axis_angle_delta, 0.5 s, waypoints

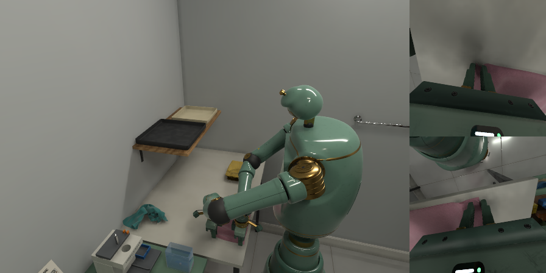R 282 126 14, 1 -4 -100, 0 100 -4, 17. L 417 119 13, -2 -4 -100, 0 -100 4, 14. Base. Camera 146 1019 1010, 29 -85 -43, -95 -30 -3

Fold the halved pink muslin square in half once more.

right position: -0.1 -0.1 0.9; rotation: 0.99 0.11 -0.03 1.4; gripper: 2.2
left position: 0.0 0.0 -0.1; gripper: 1.3
base: 0.0 0.0 0.0
